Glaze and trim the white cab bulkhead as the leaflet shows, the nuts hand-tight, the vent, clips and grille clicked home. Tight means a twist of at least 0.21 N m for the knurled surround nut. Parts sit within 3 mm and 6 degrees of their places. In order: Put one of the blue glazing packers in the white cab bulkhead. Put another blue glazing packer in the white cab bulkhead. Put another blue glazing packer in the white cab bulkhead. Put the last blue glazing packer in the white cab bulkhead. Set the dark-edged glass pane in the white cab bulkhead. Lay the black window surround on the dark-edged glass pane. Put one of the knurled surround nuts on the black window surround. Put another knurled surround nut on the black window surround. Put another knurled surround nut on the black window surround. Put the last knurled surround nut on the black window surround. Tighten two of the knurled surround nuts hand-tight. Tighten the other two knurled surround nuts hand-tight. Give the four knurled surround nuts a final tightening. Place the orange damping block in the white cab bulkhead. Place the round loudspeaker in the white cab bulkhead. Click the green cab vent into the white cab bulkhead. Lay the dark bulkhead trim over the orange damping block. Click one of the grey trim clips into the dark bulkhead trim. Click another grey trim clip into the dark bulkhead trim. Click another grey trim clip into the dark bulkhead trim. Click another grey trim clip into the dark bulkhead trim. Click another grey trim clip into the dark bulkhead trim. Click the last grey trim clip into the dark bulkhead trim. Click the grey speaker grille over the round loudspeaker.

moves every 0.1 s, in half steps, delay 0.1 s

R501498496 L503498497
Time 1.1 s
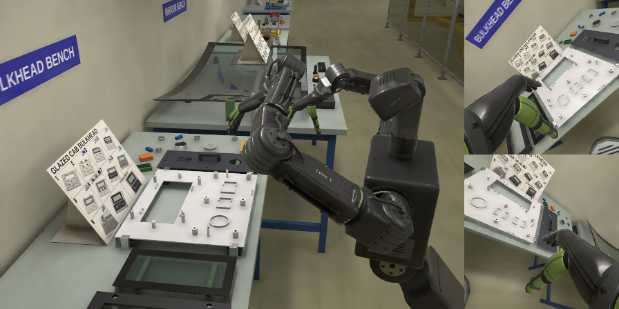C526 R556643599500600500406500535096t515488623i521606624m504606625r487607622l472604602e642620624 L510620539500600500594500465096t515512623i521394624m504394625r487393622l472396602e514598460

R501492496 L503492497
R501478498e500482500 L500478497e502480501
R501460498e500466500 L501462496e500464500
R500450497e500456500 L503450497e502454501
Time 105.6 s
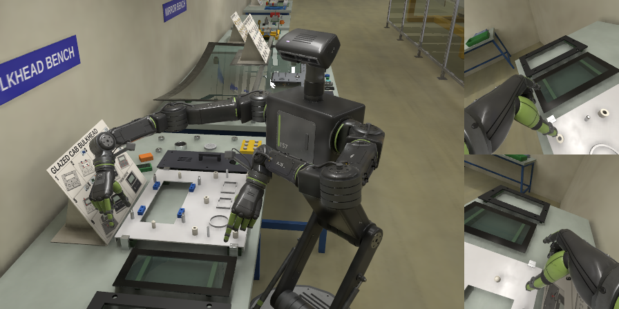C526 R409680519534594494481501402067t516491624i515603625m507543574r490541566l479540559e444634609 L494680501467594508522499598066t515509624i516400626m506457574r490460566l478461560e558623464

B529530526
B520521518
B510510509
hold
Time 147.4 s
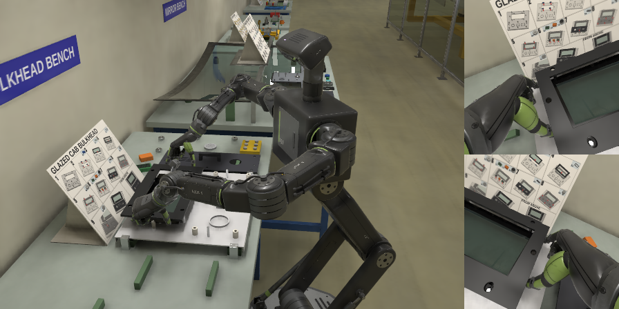C526 R443690624498594467400501509063t517495624i515603625m507543574r490541566l479539559e506634704 L430691532503594534600500491068t510509623i515395624m506457574r490460566l478461560e516634470

Lt512497501
R507496485
R512496486i506497502 L507496514503502500500
R515498486499496502500
L507496514
R507498485 L504498514i503496498
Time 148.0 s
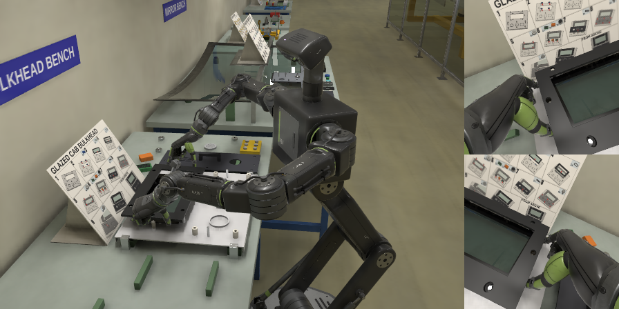C526 R445690624497594467401500510063t517494624i515602625m507543574r490541566l479539559e507634704 L430691532503594534600500490066t509507623i515395624m506457574r490460566l478461560e516634470

R506500487i507498501 L502502513
R505504485t502500500i507499501 L502504513
R505506485 L505506512
R505506485 L505506512
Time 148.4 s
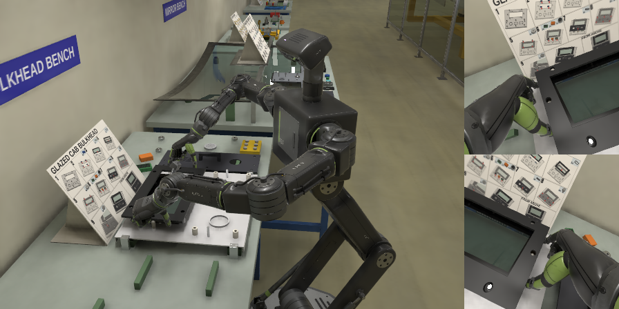C526 R445692624497594467401500510063t517494624i515602625m507543574r490541566l479539559e507634704 L430692532503594534600500490066t509507623i515395624m506457574r490460566l478461560e516634470

R505506485 L502506513
R505506485 L502504513
R505504485i507498501 L502502513i502497498
R503502484 L502502513
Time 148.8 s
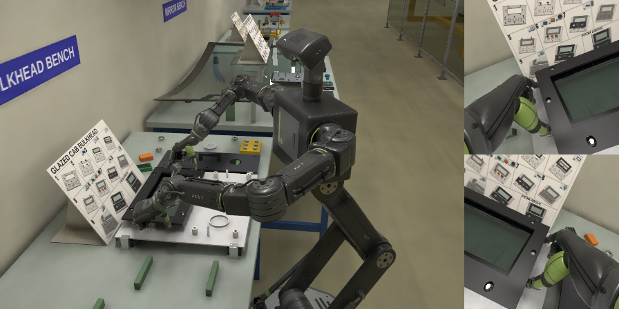C526 R445694624497594467401500510063t517495624i515603625m507543574r490541566l479539559e506635704 L431694532503594534600500490066t509507623i515394624m506457574r490460566l478461560e516636470

R503500484 L501502514
R505500485 L501500514
R506500487i507500501 L504498514
R507500485 L507498514
